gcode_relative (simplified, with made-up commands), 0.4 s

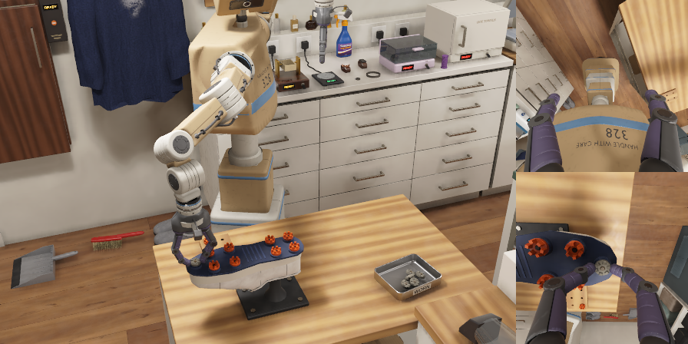R 9 -771 986, 0 0 -100, -91 -41 0, 20, tips 0 -18 146, 0 19 146. L 283 -27 1268, 0 0 -100, 0 -100 0, 126, tips 0 75 146, 0 -74 147. Base. Camera 361 -1873 1880, -14 86 -50, 99 14 -4

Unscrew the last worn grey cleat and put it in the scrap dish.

T1 G91 G1 X-0.2 Y-0.5 Z0.0 A0.1 B0.0 C33.0 S4.6
